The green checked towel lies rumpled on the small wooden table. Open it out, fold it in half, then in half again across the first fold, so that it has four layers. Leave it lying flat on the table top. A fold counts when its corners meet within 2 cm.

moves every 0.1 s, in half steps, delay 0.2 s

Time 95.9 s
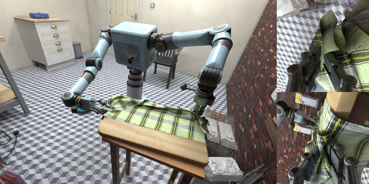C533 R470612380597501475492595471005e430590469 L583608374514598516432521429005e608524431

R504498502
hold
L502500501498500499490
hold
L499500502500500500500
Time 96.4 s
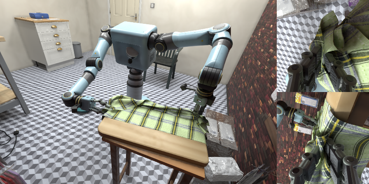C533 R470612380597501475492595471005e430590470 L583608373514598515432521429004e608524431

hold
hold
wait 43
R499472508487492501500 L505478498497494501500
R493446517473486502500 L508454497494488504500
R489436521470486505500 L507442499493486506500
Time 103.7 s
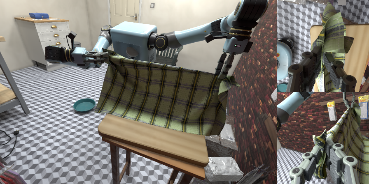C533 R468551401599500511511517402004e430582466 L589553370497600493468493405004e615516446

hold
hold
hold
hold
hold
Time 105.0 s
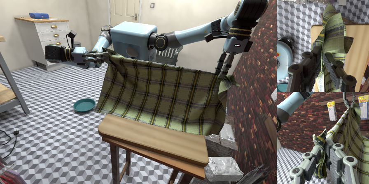C533 R467543403599503510510513401004e430580465 L588548372498600494469493405004e615513448

R490410528491510501500 L490450528500498500500
R489410530492510494500 L487450531500496500500
R486412538490512492500 L482452538
R482422547489514489500 L477460545503498499500
R475450559492516492500 L468480551
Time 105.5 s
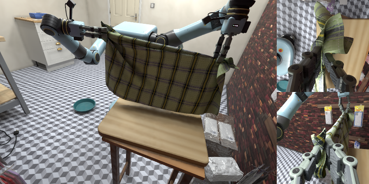C533 R466521411600505502502504400004e426575464 L585536380499600493471493404004e613504455

R467480569497518497500 L462500555505500498500
R467510564499518497500 L461524551505500498500
R469534552501514498500 L465544542507500499500
R479556530503510499500 L477562525509500499500
R486562512501506498500 L486566512
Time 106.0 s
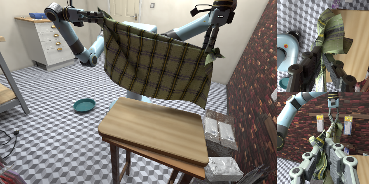C533 R458516428599500484484500401004e420586470 L575537394500600496472497404004e616506458

R495540502500502500500 L494544504504500500500
R500514500 L499516502
hold
hold
hold
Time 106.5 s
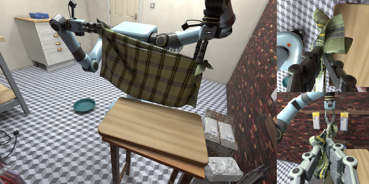C533 R456525429598500481481500402004e421594474 L573546395501600500472500404004e619517453

R497498501
hold
hold
hold
hold
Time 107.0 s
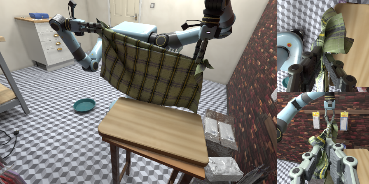C533 R456525429598500481481500402004e421594474 L573546395501600500472500404004e619517453

hold
hold
hold
hold
hold
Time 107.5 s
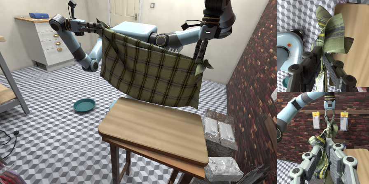C533 R456525429598500481481500402004e421594474 L573546395501600500472500404004e619517453

hold
hold
hold
hold
hold
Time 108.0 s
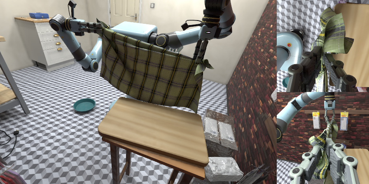C533 R456525429598500481481500402004e421594474 L573546395501600500472500404004e619517453

hold
hold
hold
hold
hold
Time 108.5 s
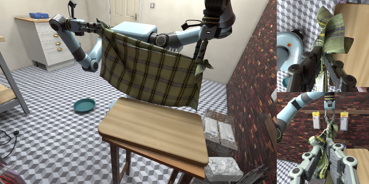C533 R456525429598500481481500402004e421594474 L573546395501600500472500404004e619517453

hold
hold
hold
hold
hold
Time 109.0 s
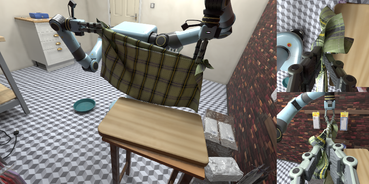C533 R456525429598500481481500402004e421594474 L573546395501600500472500404004e619517453

hold
hold
R499534497500502500500 L499508497
R498568495 L497518492
R497580492501502498500 L496522490
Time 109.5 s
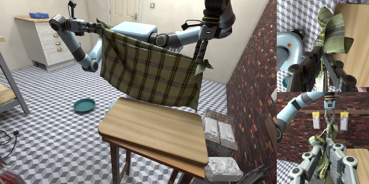C533 R456527429598501481481500402004e421596475 L573547395501600500472500404004e619518453

R496576488500502500500 L495520487
R493570475499504502500 L491522475
R487564460502506501500 L487522458
R480550444502506501500 L483520443499500502500
R478536434504506500500 L480518433
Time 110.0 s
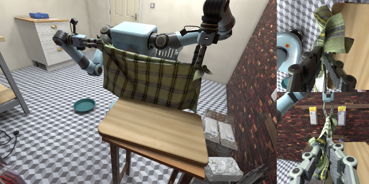C533 R455546424598500478478500402004e426607482 L571553390501600501472501404004e617514450

R478524428509508499500 L478516428
R477518425512508498500 L477514425
R475516425512508496500 L478514423496498500500
R475516425515510495500 L478516423493498501500
R477516425517512496500 L477516425490500502500
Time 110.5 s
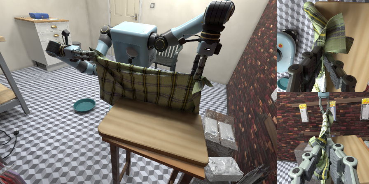C533 R448555403596500473474509404004e422600478 L565559369500600501472501404004e597496441

R478518428517512496500 L478518428490500504500
R477522430518512494500 L478520428488500504500
R479524431518514494500 L480522429483500504500
R480524435515514495500 L480524433481500505500
R481524438515514495500 L483524437480500507500
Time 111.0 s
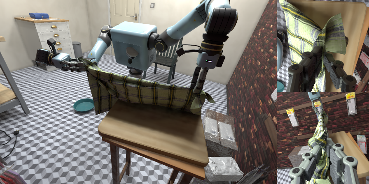C533 R442562384594499465466525409003e418590473 L559565349498600492472492404004e582495430

R481524442512514496500 L482524440480500507500
R482524445510514498500 L483524443481500505500
R483524447508514497500 L484524445481500505500
R483524452508514497500 L486522451480498507500
R489514469 L491512470
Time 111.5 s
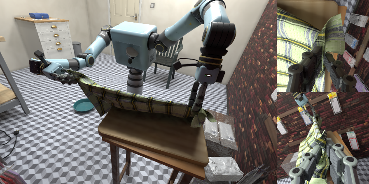C533 R438568370590500456459535416003e415579468 L555571335494597477472477407004e575499423

L498502490495500502500
hold
hold
hold
R500498500
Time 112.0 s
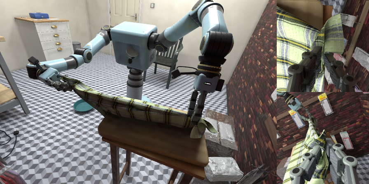C533 R436571364587500451455538419003e414574467 L553574329492595471473469409004e575500422

hold
L499496502
hold
hold
hold
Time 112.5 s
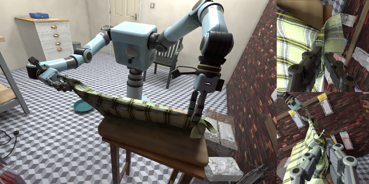C533 R436571364587500451455538419003e414574467 L553574329492595471473469409004e575500422

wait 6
R479490493500508500500 L484496506500502506500
R461482486500514500500 L467494512502504512500
R452478484500518500500 L459492515501506513500
R453480482500518500500 L459492515501506513500
R455480483500518500500 L461494516503506514500
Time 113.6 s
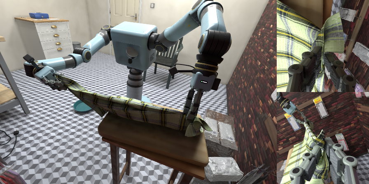C533 R430568362583500444448538423003e412574467 L547573331485595472473468409004e574499422

R455478483500518500500 L461494514503506514500
R453480482500518500500 L461494514503504514500
R453478482498516499500 L461492514501504513500
R454480485498516499500 L461492514497504512500
R459480485500516500500 L464492513496502509500
